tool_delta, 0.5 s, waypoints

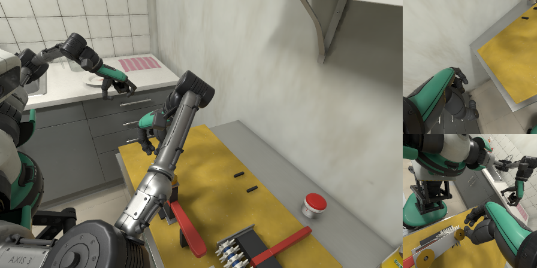R -102 389 447, 0 100 1, -90 0 44, 5, tips 18 39 121, 24 59 126, 6 61 125, -10 40 66, -21 39 60. L -280 403 742, 0 100 0, -87 0 -49, 28, tips 16 -17 107, 16 -77 107, 6 -44 74, -10 -40 66, -22 -39 60. Base. Camera 613, 3 59 81, 100 -6 0

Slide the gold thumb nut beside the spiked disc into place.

R499497506500500500495t497500504i500491499m500490500r500500500l500500500 L501498500500500500499t500500500i500501500m500500499r500500499l500500500 B499500500
